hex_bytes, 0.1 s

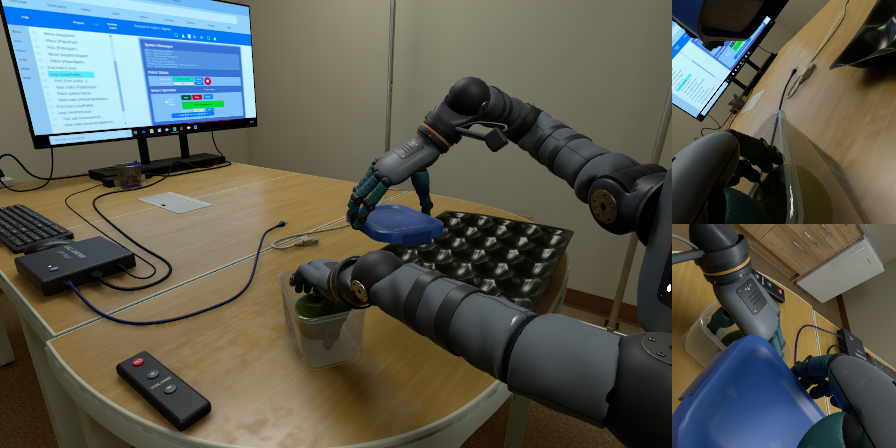R 94 213 636, -9 97 24, -94 0 -35, 96, tips 15 -19 120, 21 113 121, 4 111 124, -12 109 121, -28 102 104. L -24 346 555, -31 91 29, 25 37 -90, 93, tips 15 5 124, 21 -102 125, 4 -102 125, -13 -100 122, -27 -99 105. Camera 1132, 0 33 94, 100 0 0

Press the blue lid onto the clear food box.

8008008008008008000008008008008008008008008008008008008008008008007E57D178C8008008000F9800800800800800800800800800800800800800800800
